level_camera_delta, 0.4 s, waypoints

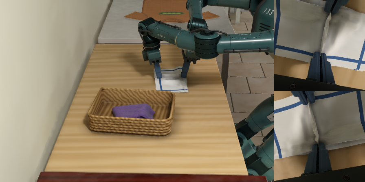R 178 731 1646, -22 98 0, -1 0 100, 2. L 77 732 1646, 21 98 0, 0 0 -100, 2. Base. Camera 758, -1 44 90, 100 2 0

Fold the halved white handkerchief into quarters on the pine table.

R500479500501500499498 L500478500500500500499 B500500500
